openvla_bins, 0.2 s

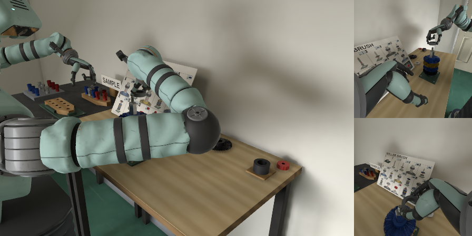R -122 -87 957, -51 55 66, 61 -31 73, 24, tips 13 12 104, 12 60 105, 6 37 52. L -349 -131 1104, 10 95 -28, -99 6 -15, 41, tips 12 -2 104, 12 -76 106, 5 -37 62. Base. Camera 537, 0 -92 -39

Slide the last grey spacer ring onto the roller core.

114 129 128 128 128 128 29 127 129 128 128 128 128 128 129 128 128 128 128 128 128 128 131 128 128 128 128 128 128 128 128 128 128 128 128
